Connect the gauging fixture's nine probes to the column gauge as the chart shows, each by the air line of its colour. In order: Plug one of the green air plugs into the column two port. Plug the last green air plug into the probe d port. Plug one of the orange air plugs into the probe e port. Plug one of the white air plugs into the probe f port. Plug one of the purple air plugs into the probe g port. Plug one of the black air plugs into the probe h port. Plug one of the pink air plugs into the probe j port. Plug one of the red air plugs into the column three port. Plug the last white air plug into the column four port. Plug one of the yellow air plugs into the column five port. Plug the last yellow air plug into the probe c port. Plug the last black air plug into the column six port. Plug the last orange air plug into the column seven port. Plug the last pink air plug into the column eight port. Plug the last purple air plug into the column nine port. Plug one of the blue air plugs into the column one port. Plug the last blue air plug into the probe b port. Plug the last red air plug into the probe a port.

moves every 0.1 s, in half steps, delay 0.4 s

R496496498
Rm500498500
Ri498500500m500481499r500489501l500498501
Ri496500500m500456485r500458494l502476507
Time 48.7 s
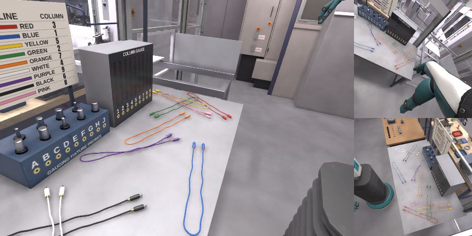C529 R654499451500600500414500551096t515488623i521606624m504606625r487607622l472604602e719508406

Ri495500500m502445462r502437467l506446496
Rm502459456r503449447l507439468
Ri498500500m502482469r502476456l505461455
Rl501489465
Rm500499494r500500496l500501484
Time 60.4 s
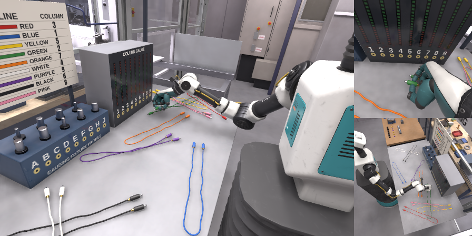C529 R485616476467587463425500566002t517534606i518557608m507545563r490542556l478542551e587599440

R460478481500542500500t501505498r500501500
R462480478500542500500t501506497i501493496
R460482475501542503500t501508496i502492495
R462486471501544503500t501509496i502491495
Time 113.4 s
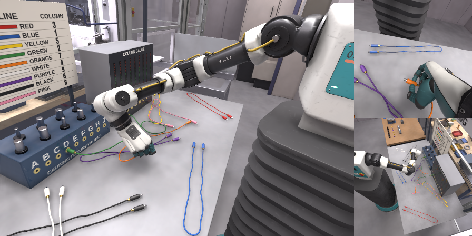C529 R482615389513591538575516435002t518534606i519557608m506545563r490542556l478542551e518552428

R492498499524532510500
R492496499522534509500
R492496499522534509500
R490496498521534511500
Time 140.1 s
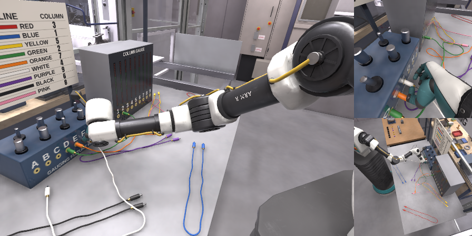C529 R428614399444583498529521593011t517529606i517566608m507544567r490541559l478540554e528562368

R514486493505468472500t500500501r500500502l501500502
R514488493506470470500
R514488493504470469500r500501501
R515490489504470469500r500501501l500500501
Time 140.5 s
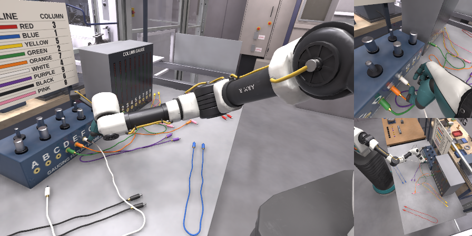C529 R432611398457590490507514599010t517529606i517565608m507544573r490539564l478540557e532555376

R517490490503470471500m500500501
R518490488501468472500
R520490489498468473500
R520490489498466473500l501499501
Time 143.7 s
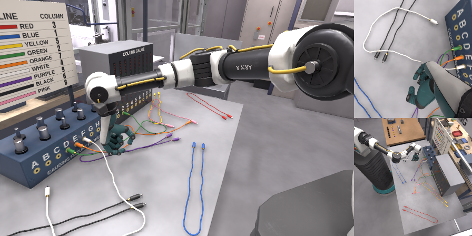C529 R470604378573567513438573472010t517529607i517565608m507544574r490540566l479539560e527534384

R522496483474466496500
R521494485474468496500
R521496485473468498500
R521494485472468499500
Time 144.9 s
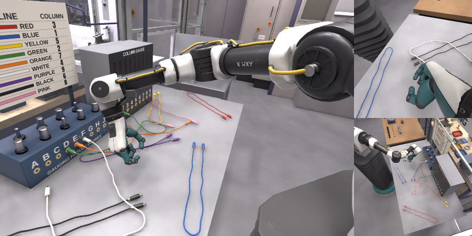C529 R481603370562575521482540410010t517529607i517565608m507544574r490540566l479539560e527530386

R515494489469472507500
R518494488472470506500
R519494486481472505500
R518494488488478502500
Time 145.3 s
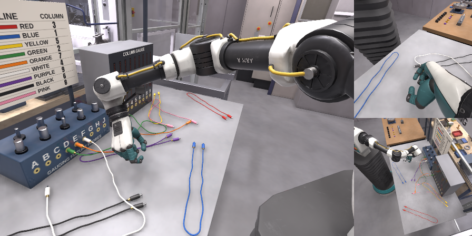C529 R483603368555583512494517402010t517529607i517565608m507544574r490540566l479539560e527526387

R513494490496486500500
R507496494
hold
hold
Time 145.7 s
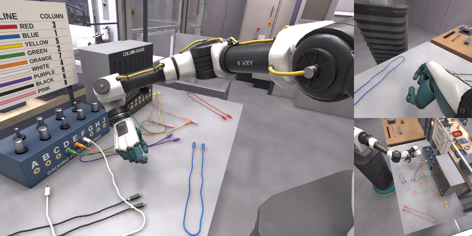C529 R486603366550587507513501401010t517529607i517565608m507544574r490540566l479539560e527529386

hold
B497499502
B494497505
B491495507
B488493509
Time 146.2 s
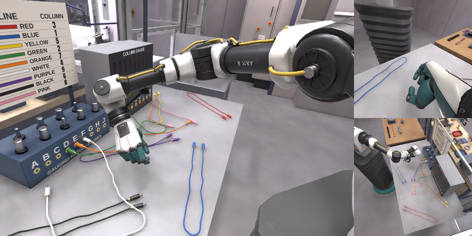C529 R487603365549587508517500401010t517529607i517565608m507544574r490540566l479539560e528529386

B485491511
B482489514
B479488516
B476487518
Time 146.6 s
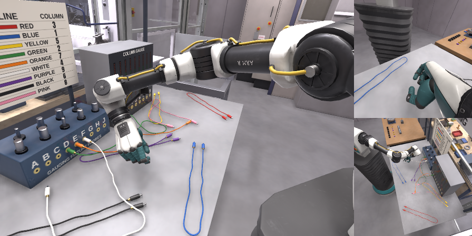C529 R487603366549586509518500402010t517529607i517565608m507544574r490540566l479539560e528529387

B474485520
B472484522
B469482523
B467481525
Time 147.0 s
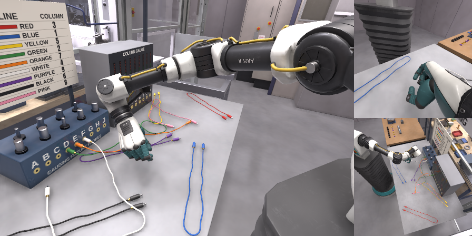C529 R489603370549586511522500403010t517529607i517565608m507544574r490540566l479539560e528529392

B464480527
B463479528
B462477529
B461477530
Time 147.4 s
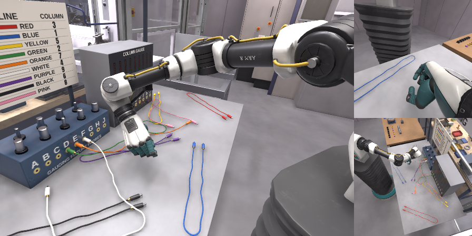C529 R491603375548586514529500404010t517529607i517565608m507544574r490540566l479539560e529529399

B459476532
B458475532
B457474533
B456475533
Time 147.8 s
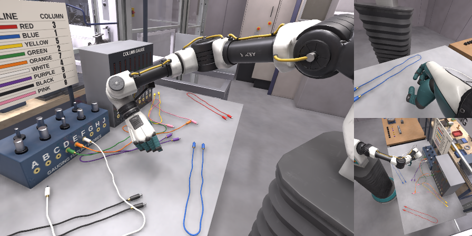C529 R494603382547587518537500407010t517529607i517565608m507544574r490540566l479539560e530529409

B456475534
B456474534
R503496499 B456474534
B456474534
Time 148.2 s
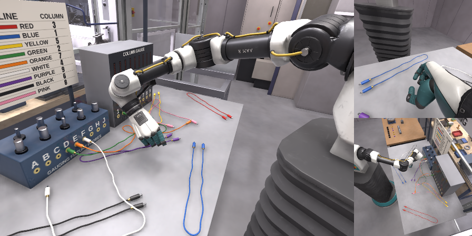C529 R496603390545587523546500411010t517529607i517565608m507544574r490540566l479539560e529529420

B456474534
B458475532
B459476532
B460477531
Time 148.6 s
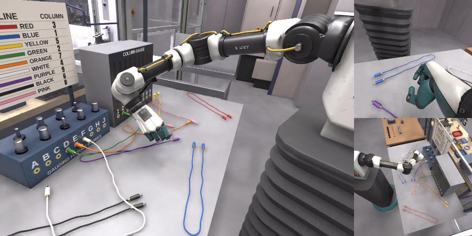C529 R498603398542587527554500416010t517529607i517565608m507544574r490540566l479539560e527529432

B461477530
B462478529
B463479528
B466480526
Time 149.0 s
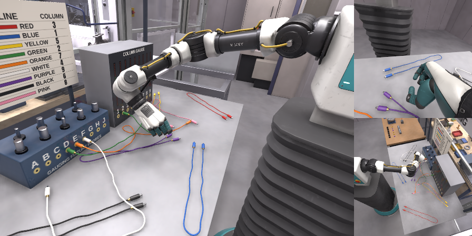C529 R498603407539587531562500422010t517529607i517565608m507544574r490540566l479539560e524529443

B468481525
B470483523
B472484521
B475486519
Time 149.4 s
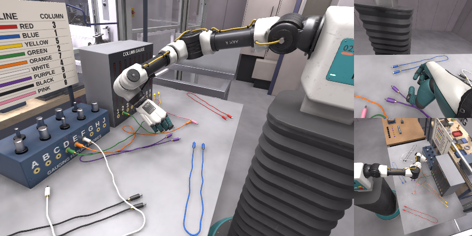C529 R498603414537587534569500427010t517529607i517565608m507544574r490540566l479539560e521529453

B478488517
B480489515
B483490513
B486492511
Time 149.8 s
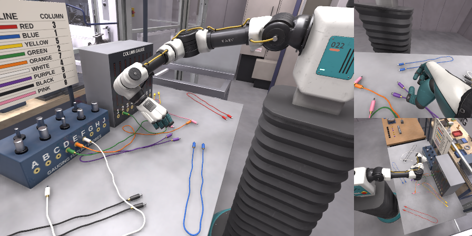C529 R497603420534587536573500432010t517529607i517565608m507544574r490540566l479539560e517529460

B489494508
B492495506
B495497504
hold
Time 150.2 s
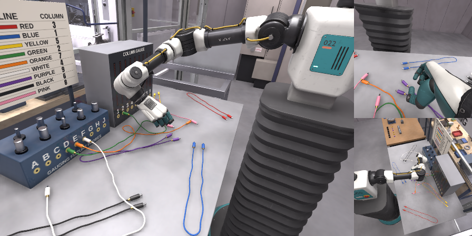C529 R497603424533587538576500435010t517529607i517565608m507544574r490540566l479539560e515529465

hold
R503500497
R499520497
R496544498500502500500
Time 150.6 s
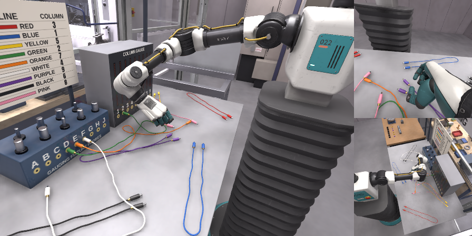C529 R496603425532587538577500436010t517529607i517565608m507544574r490540566l479539560e514529467

R497562497
R499564497499502502500
R503546499
R504524502
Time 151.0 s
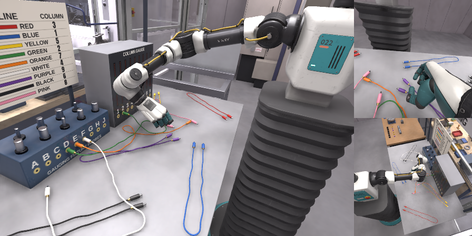C529 R496606425532587538577500436010t517529607i517565608m507544574r490540566l479539560e514532467

R504506502
hold
hold
hold
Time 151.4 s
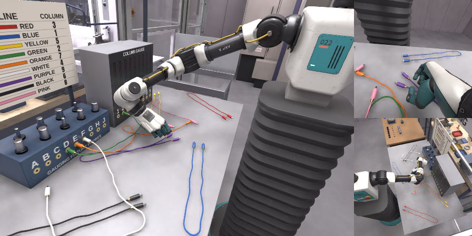C529 R495617424533587538576499435010t517529607i517565608m507544574r490540566l479539560e519547463

R505496509503500503500t499494500i499506500
R506496518505500504500t498485504i498517505
R507494525506500507500t498482512i497524516
R507494525506500507500t499479516i499520516
R508494527506500507500
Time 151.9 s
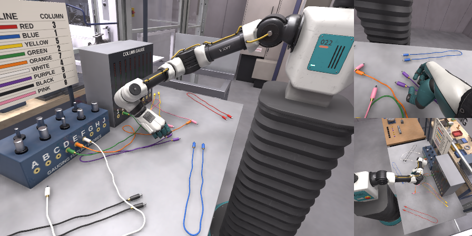C529 R496618425532587538576500435011t517529607i517565608m507544574r490540566l479539560e519548462

R508496527506500507500t501492506
R507494525506500507500i500500501
R509494521506500507500t500499500
R507494516t500499500
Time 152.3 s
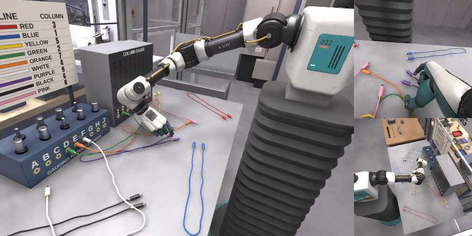C529 R496617430528587541576506436046t515507621i515591624m507544574r490540566l479539560e518542467

R505498513503500503500t499499500
R504510506
R503524503
R504526500
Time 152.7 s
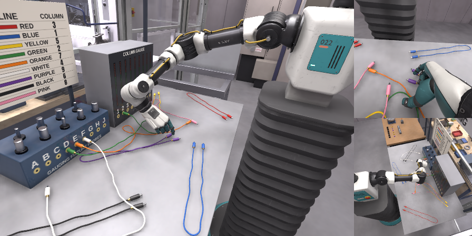C529 R497617435524586545576512436051t516502624i515592626m507544574r490540566l479539560e516533470

R505518498
R507508494
R509502493
R510496491
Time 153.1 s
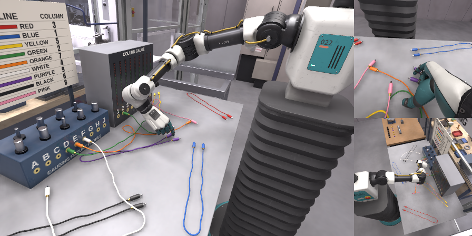C529 R498621436524586545576513436052t515501624i515592626m507544574r490540566l479539560e517534470

R512496492
hold
hold
hold
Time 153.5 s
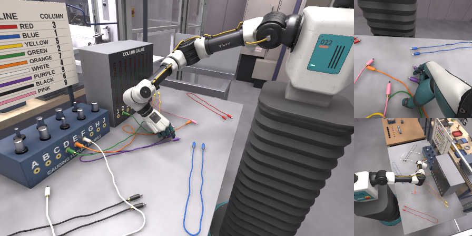C529 R499623435524586545576513436051t515501624i515591626m507544574r490540566l479539560e519539470

R503494497498500499500t500505497i500493492
R506492496497500497500t500510491i500490486
R508490497495500496500t501513483i501489483
R508492497495500496500i501491489
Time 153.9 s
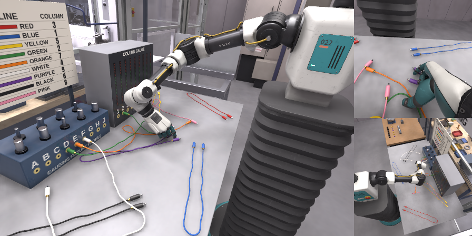C529 R500623434524586545576513436052t515501624i515592626m507544574r490540566l479539560e519539470

R508496497496500494500t500510490i501490495
R509498495494500493500t500510497i501490499
R509504495494500493500t501510499i501495500
R509506495496500494500t501508500i500495500
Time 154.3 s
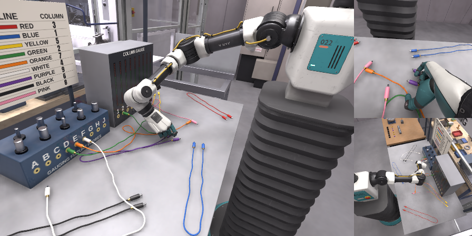C529 R500622434525586543576510436033t516514612i516579610m507544574r490540566l479539560e519538471

R509510495496500494500t500499499i500498499
R506510496t500501498i501492497m500500498r500500498l500501498
R505508498497500497500t501500500i500498500m499500500r500500499l500501500
R505504498t501502500r500500501
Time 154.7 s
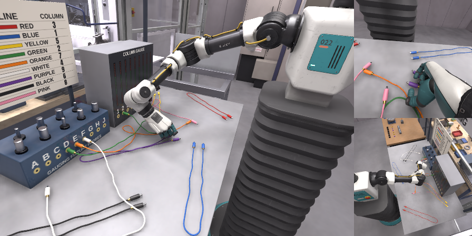C529 R502623433529587540576504436017t517525607i517569608m507544574r490540566l479539560e519540470

R503500499t500501500i500499501r500500501l500500501
Rt500508497i501492497m500500498r500500498l500500498
Rt500502500i501498500m501500500r500500499l500499500
Rt500500501i500503501m500500501r500500501
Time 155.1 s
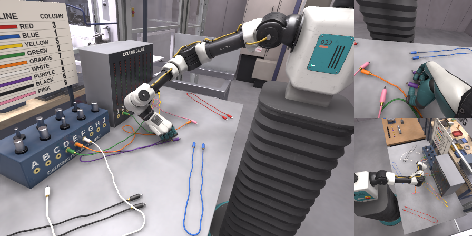C529 R503625432532587538576500436012t517527606i518564607m506544574r490540565l479540559e521545469

Ri499505502
R503502499r500500501
R500512500
R500518500
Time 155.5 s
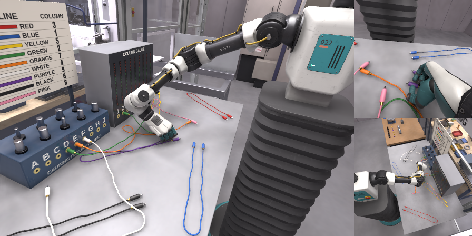C529 R503625432532587538576500436006t518531605i518561606m506544573r490540565l479539559e521546469

R503518499
R505512498
hold
hold
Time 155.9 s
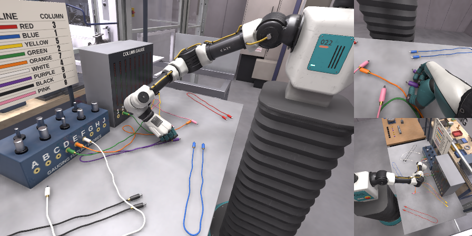C529 R502627433532587538576500436010t517529606i518564608m506544574r490540566l478539560e522547468

Rt499502500i500498500
Rt499505500i500495500
hold
R504502500i500495500
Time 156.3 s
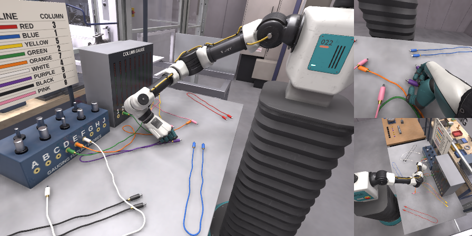C529 R502628432532587538577500436011t518529606i518564608m506544574r490540566l479539560e523550467

Rt499503500i500495500
R504500500
Rt499499500i500499500
R504498500t500504498i501495498m500500499r500501499l500501499
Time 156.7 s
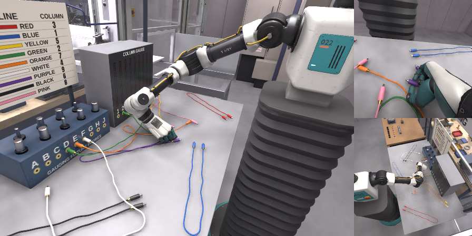C529 R502628432532587538577500436006t518531606i518561608m506544574r490540566l479539560e523550467

Rt501509496i502491495m500500497r500500497l501500497
R503494499t501512494i502489493l501501497
R503490499t501512494i502489494m500500497r500500497
R502476501m500500497r500500497l501500497
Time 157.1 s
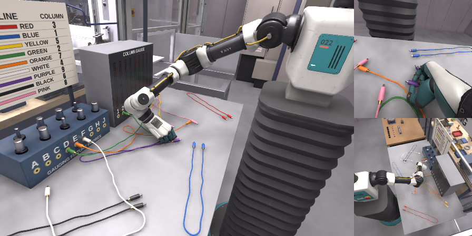C529 R502628432532587538577500436004t518532606i518558608m506543574r490540566l479539560e523549467

R502460501t501509496i502491496m500500497r500500497l500500498
R503446499t500505498i501494498m500500497r500500497l500500498
R503438499i500495498m500500497r500500497l500500498
R503450499m500500497l500501498
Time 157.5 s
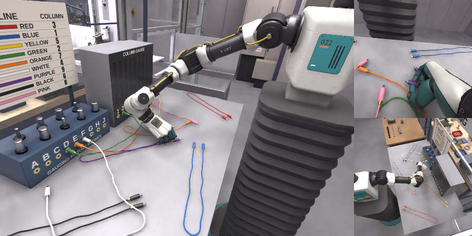C529 R503628432532587538576500436001t518534606i519556607m506544571r490540563l479540556e523549468

R503472499i501494496m500500497r500501498l500501498
Ri501494497m500500497r500501498l500501498
Rm500501498
Rr500501499l500501499
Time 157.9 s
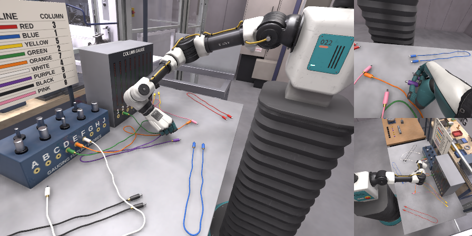C529 R502618432532587538577500436001t517534606i518557608m506544567r490540559l479540553e518537470

Rm500501499
R503494499500502500500
R500486494504508502500r499502499
R496478490509516504500
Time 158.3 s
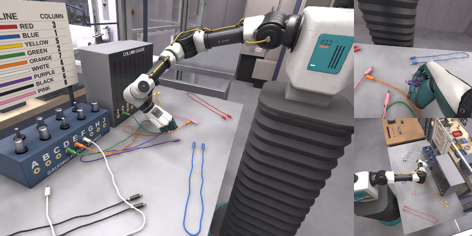C529 R503616432532587538576500436001t517534606i518557608m506544563r490541557l478541551e516532470

R493478484520520510500
R493482484527522513500
R493486484533518516500
R493486484534512516500
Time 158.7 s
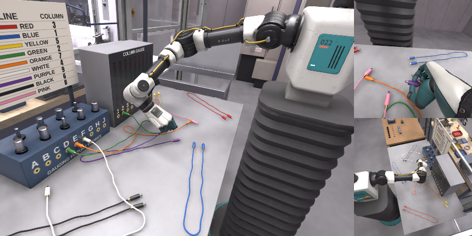C529 R502615432533586538574501433002t517534606i518557608m506545563r490542556l478542551e516530470

R496488483535508519500
R493490484537506522500
R493490484534510523500
R492490482531516524500
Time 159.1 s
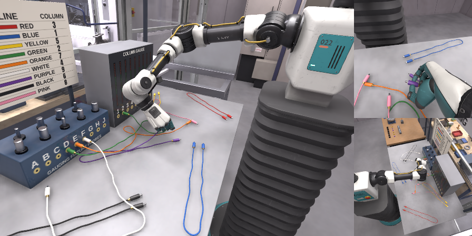C529 R500612429531581550564521426002t517534606i518557608m506545563r490543556l478542551e514525469

R491488479527520524500
R489488478522524524500
R489488478520526525500
R489490478518528525500
